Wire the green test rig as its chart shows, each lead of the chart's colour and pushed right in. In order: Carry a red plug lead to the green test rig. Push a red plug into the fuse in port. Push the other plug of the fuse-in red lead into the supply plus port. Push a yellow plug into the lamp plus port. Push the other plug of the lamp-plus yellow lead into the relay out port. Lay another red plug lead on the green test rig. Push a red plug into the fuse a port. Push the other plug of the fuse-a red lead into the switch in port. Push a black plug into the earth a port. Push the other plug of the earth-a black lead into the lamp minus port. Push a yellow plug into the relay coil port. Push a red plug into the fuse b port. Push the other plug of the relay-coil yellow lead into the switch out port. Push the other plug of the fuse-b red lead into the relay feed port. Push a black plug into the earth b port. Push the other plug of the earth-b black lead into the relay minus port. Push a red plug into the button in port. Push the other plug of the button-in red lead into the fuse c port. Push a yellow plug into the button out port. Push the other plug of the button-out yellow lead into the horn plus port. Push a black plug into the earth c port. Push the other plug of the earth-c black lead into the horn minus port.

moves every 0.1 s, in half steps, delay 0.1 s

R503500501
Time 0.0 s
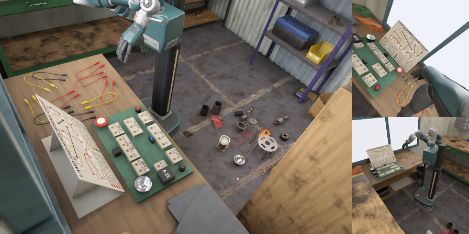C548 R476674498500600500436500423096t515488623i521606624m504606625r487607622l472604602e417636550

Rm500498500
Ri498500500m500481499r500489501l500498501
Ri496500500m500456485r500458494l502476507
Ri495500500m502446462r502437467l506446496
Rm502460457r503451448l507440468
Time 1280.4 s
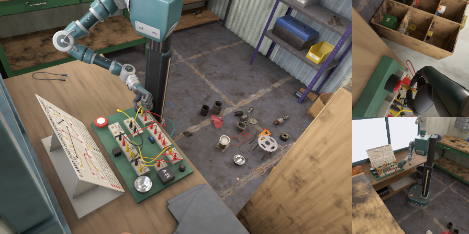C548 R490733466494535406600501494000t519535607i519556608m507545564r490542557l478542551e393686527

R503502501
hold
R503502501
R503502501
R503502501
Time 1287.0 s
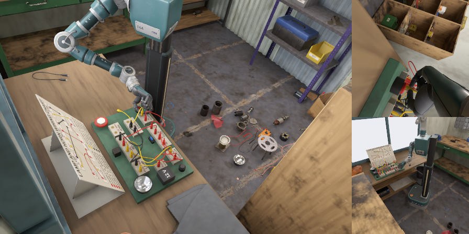C548 R491735466495534406600501494000t517536606i519556608m507545563r490543556l478542550e394688528

hold
R500510500
hold
hold
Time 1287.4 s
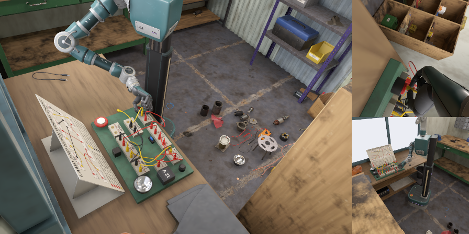C548 R490736466495534406600501495000t516536606i519556608m507545563r490543556l478542550e394688529

hold
R501510502
R501512502
hold
R501512502
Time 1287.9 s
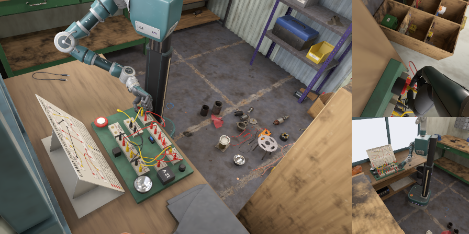C548 R490736466495534406600500494000t516536606i519556608m507545563r490543556l478542550e394688529

Rt505514492
hold
hold
hold
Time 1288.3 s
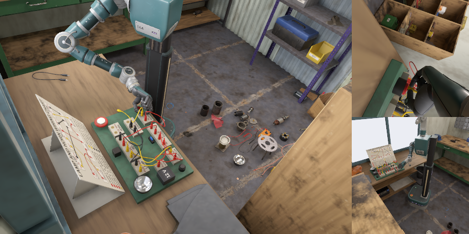C548 R490736467495534406600501494000t517536606i519556608m507545563r490543556l478542550e394689529

hold
R501510502
R501512502
hold
hold
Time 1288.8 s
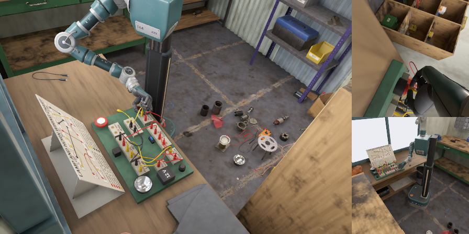C548 R490737467495534406600501494000t517536606i519556608m507545563r490543556l478542550e394689529

hold
hold
hold
R500510500
R500514500
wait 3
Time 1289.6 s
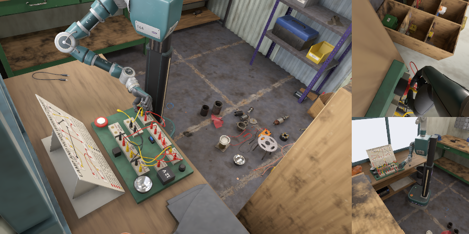C548 R490737467495534406600500494000t517536606i519556608m507545563r490543556l478542550e394689530

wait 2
R501508502
R501506502
R501504502
R501502502
R501500502
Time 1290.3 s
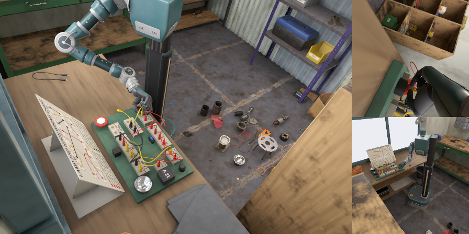C548 R490737467494534406600501494000t517536606i519556608m507545563r490543556l478542550e394689529

R501498502
R501496502
R501496502
R501496502
